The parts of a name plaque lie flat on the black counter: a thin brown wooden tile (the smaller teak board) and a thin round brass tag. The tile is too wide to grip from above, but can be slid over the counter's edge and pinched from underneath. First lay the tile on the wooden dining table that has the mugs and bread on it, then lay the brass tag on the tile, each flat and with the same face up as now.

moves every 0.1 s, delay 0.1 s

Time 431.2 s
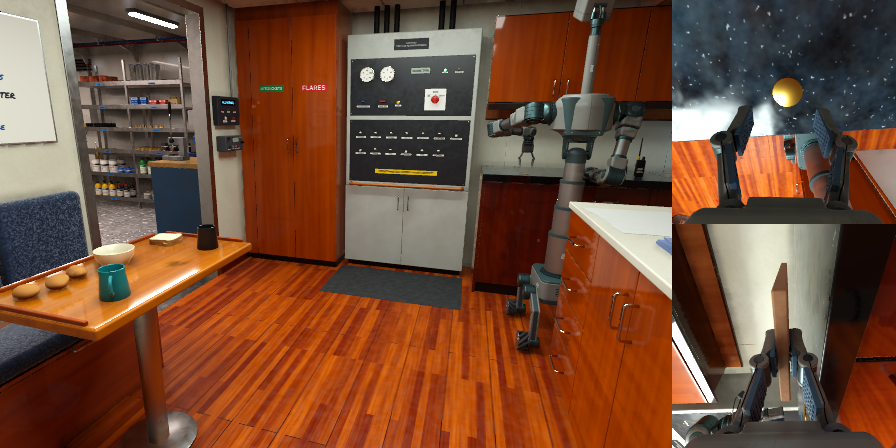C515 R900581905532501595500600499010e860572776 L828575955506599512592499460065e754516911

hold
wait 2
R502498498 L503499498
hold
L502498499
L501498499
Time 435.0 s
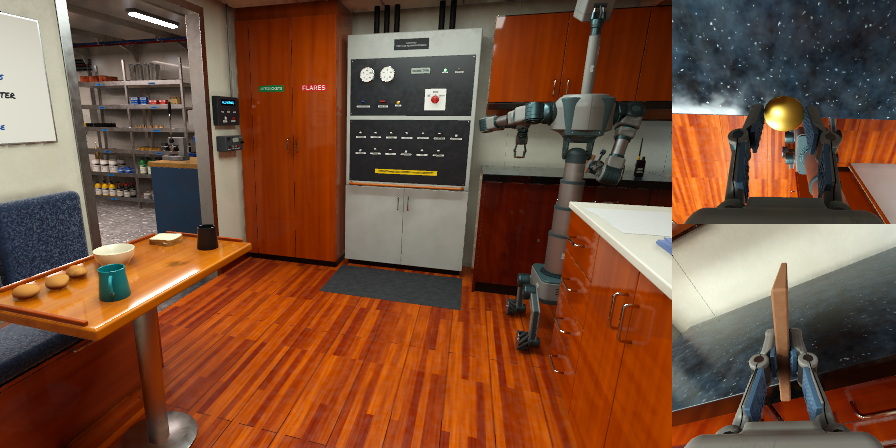C515 R905570903531500595594513469010e856571777 L810557954508596526596500472042e734508905

R501499499484500452500e502501501 L472476496508494498500
R501499499484500452500e500500502 L484485498505496499500
R502498499485500452500 L495493499
R502499499485500452500e501501501 L500498499
R501499499485500453500
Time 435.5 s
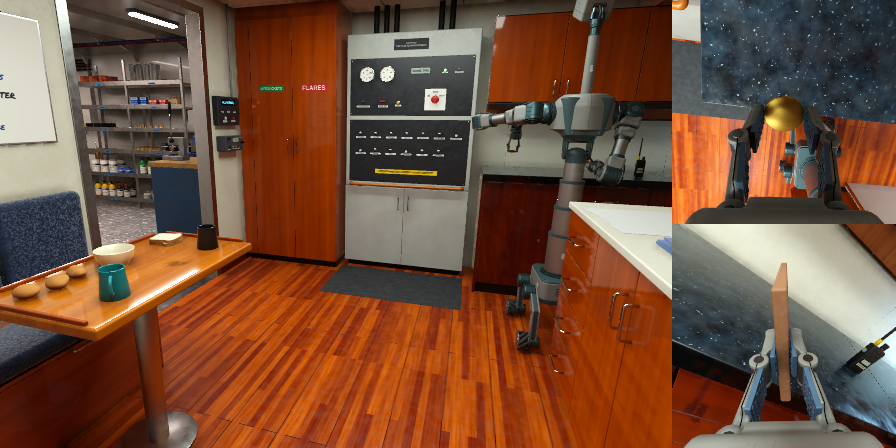C515 R905570903532500595565427478010e857571777 L801551953508594533597500477042e725505901

R500498499486500457500e499500502
R500498499487500462500
R501498498490500469500e499500502
R500498499493500476500
R491499501496495485500
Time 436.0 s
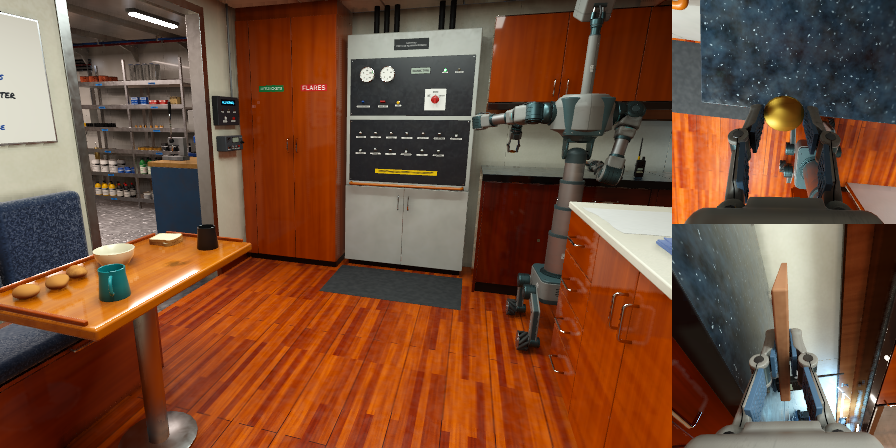C515 R905570903532500595506400498010e857571777 L801551953508594533597500477042e725505901

R478501504499489494500
R470502506500485499500
R466502507501483500500e536507494
R465502507501482500500
R465502507501481500500
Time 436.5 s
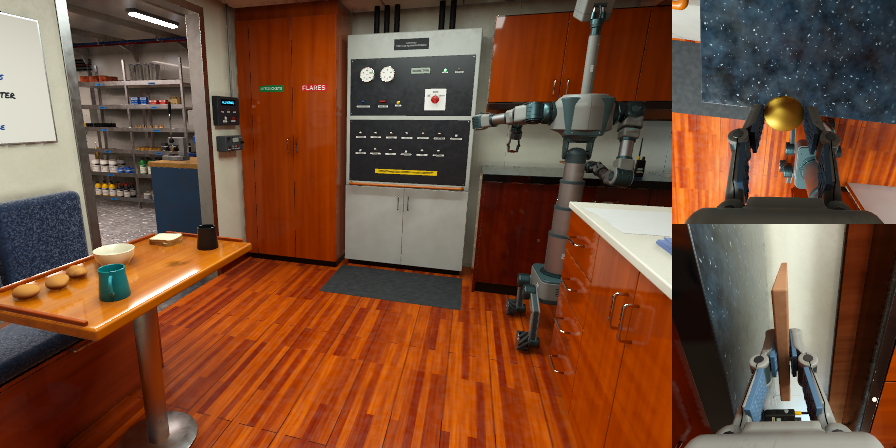C515 R889572907505500600500400500010e873574773 L801551953508594533597500477042e725505901

R465502507501481500500
R466502506500482501500
R466502506500482501500
R465502506501482500500
R467501506501483500500
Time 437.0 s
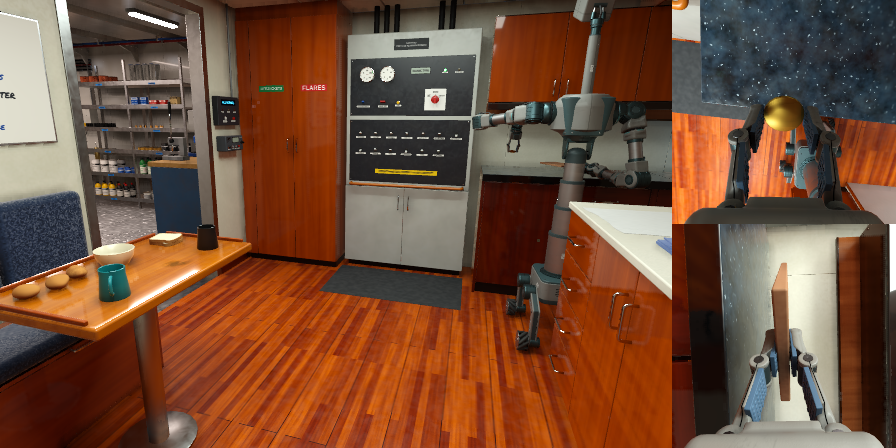C515 R870574911472500596499400499010e898576779 L801551953508594533597500477042e725505901

R472501505500485501500
R482501502500490501500
R493499500
R499497499500499500500
hold
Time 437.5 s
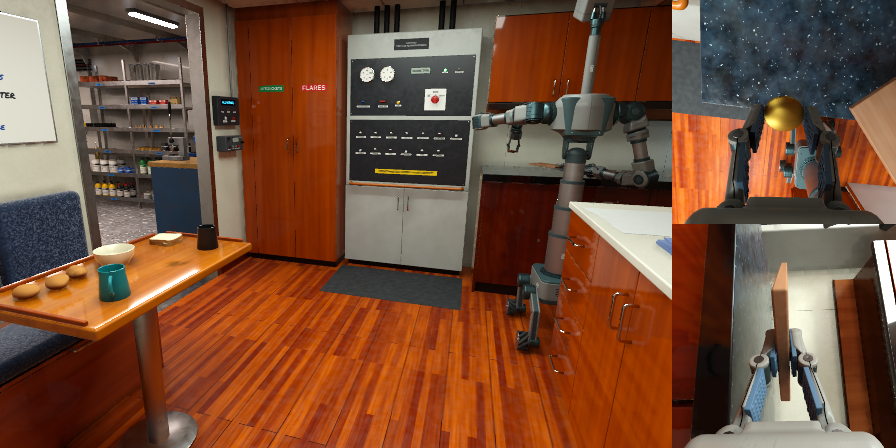C515 R861575913458500591500400500010e909575787 L801551953508594533597500477042e725505901

hold
hold
B500502502
B500508506
B501515511
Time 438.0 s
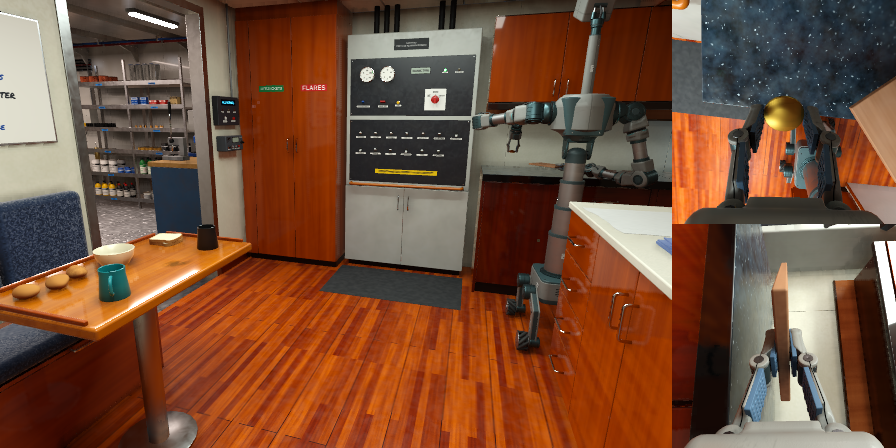C515 R860575913457500591500400500010e908575788 L800551953507594534598500478042e723505900

B501522516
B501530521
R494498500 B500537526
B500542531
B501547536
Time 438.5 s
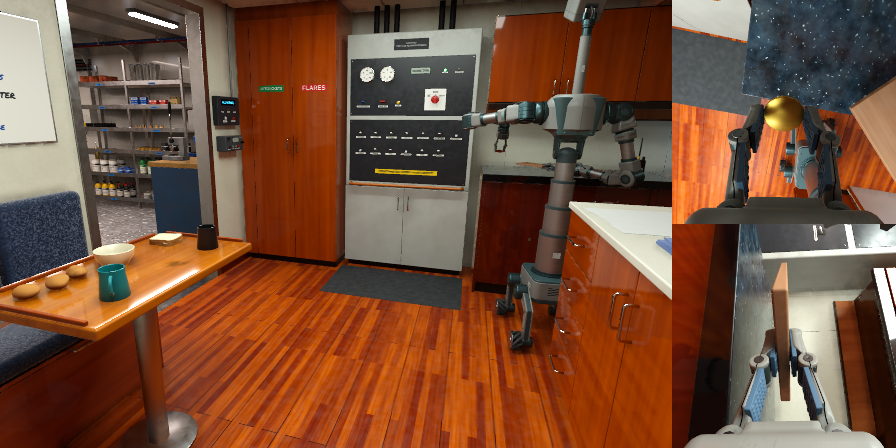C515 R835575920450500587500400500010e892575799 L771551954504594534599500487042e699505894

B501552539
B500557543
B500561546
B500565549
B500568551
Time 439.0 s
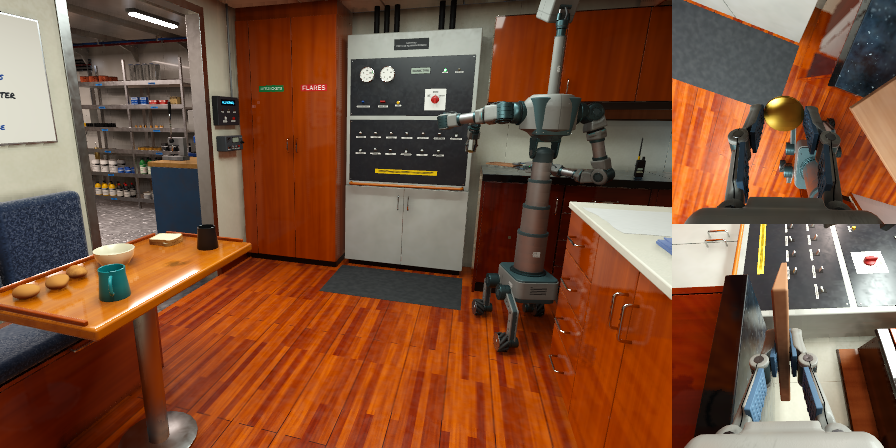C515 R786575927436500577500400500010e863575817 L717551950499594534600500503042e656505879

B499571552
B499572553
B500573554
B500572555
B499571554
